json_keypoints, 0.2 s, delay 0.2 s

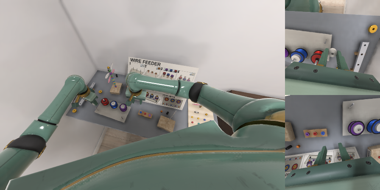R 397 -59 92, 0 0 -100, 42 91 0, 38. L 481 225 66, 0 0 -100, 64 77 0, 27. Base. Head -15 58. Camera 108 -17 641, 51 -14 -85, -26 -97 0
{"right": {"points": [396.7, -58.8, 212.3, 384.7, -85.1, 92.3, 409.2, -32.5, 92.4]}, "left": {"points": [480.7, 224.4, 185.7, 496.1, 242.6, 65.8, 466.2, 206.6, 65.6]}, "base": [0.0, 0.0, 0.000], "head": [-0.262, 1.012]}

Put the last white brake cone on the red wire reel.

{"right": {"points": [396.7, -59.1, 212.3, 384.7, -85.3, 92.3, 409.2, -32.7, 92.4]}, "left": {"points": [487.3, 165.0, 213.8, 493.9, 172.9, 93.9, 481.1, 157.5, 93.8]}, "head": [-0.261, 1.012]}
